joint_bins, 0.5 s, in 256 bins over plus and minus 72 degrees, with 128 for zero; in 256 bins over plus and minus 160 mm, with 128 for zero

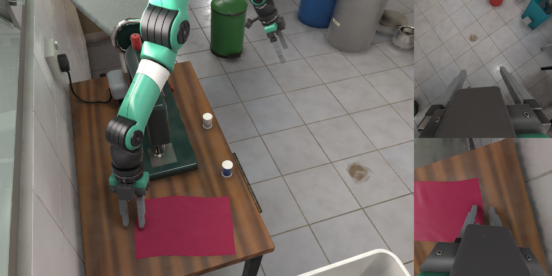R joints 103 16 45 10 -44 -26, -55 -580 29, 5 -33 -94, -99 -13 -1, 28. L joints 0 -18 78 0 -31 1, 238 198 22, 48 0 -88, 0 -100 0, 80. Torso joints 446. Base. Camera 205 -928 807, -14 63 -76, 97 23 0

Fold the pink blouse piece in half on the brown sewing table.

128 136 105 131 142 124 88 128 128 128 128 128 127 255 128 128 128 128
